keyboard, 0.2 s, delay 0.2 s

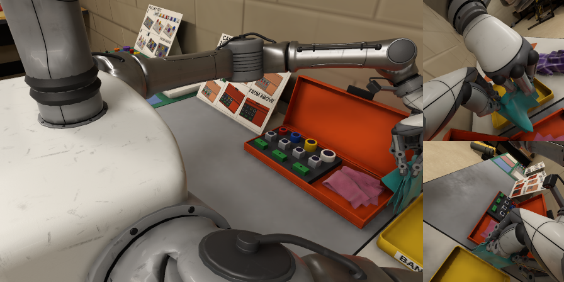R 421 399 486, 10 98 -14, -59 18 79, 0, tips 17 39 135, 27 53 135, 6 53 135, -11 47 60. L 490 401 538, 10 99 -13, -59 17 79, 0, tips 17 -39 135, 27 -53 136, 6 -54 135, -11 -47 60. Base. Camera 585, 0 56 83, 100 0 0

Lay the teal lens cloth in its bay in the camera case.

R> f5 w1 L> d1 f5 w1 k3 l2
